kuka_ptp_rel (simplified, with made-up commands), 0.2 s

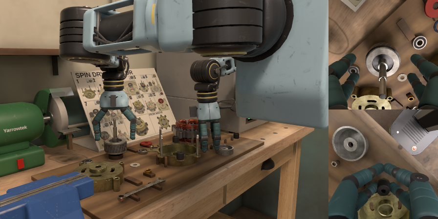R joints 86 46 -104 127 -101 81 131, 335 -138 56, -6 -6 -100, -66 75 0, 0, tips 19 -5 130, 19 8 130, -19 16 131, -19 -16 130. L joints 88 11 -98 63 -88 82 -79, 553 44 88, -1 0 -100, -66 -75 0, 87, tips 18 52 131, 19 -51 131, -19 -51 131, -19 51 131. Torso joints 761. Base. Camera -135 573 318, 67 -72 -18, -74 -68 0

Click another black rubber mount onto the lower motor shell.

R: PTP_REL {A1 0.04, A2 0.01, A3 0.04, A4 0.05, A5 0.05, A6 0.05, A7 0.02}
R: SET_thumb({thumb_x 0.0, thumb_y -2.1, thumb_z 0.3})
R: SET_index({index_x 0.0, index_y 2.5, index_z -0.1})
R: SET_middle({middle_x 0.0, middle_y 1.7, middle_z 0.9})
R: SET_ring({ring_x 0.0, ring_y -1.5, ring_z 0.7})
L: PTP_REL {A1 0.17, A2 0.55, A3 0.01, A4 0.92, A5 0.01, A6 0.07, A7 0.36}
L: GRIP(87.2)
